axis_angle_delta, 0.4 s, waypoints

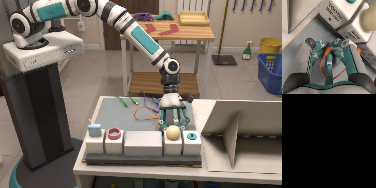R 778 218 883, 49 -37 -79, -77 -61 -19, 30, tips 0 -25 146, 23 -8 146, 14 19 146, -11 18 144, -20 -9 144. Base. Camera 1299 -415 1560, -63 56 -53, 67 75 0

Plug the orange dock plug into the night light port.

position: 0.1 -0.2 -0.1; rotation: -0.54 0.71 -0.45 0.1; gripper: 4.0; thumb: 0.0 0.0 0.0; index: 0.1 0.0 0.0; middle: 0.1 0.1 0.0; ring: -1.2 0.7 0.4; little: -1.3 0.1 0.5
